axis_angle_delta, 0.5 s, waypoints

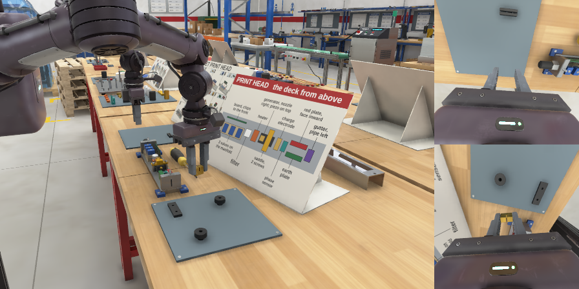R 481 -238 981, 0 0 -100, -95 -31 0, 25. L 413 244 987, 0 0 -100, 0 -100 0, 36. Base. Camera 230 -995 1329, 35 87 -34, 93 -37 0

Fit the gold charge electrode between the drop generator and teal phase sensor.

right position: -4.6 11.5 -0.3; rotation: 0.01 0.01 -1.00 13.2; gripper: 0.0
left position: 0.0 0.0 0.0
base: 0.0 0.0 0.0
